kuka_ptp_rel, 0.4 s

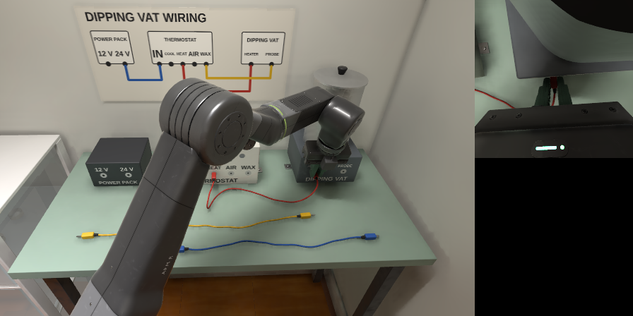R joints 15 48 50 13 71 -48, 713 -197 61, 25 15 -96, 50 -87 0, 12. Torso joints 283. Camera 43 -270 593, 71 35 -61, 45 -89 2

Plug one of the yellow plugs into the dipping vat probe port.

GRIP(27.7)
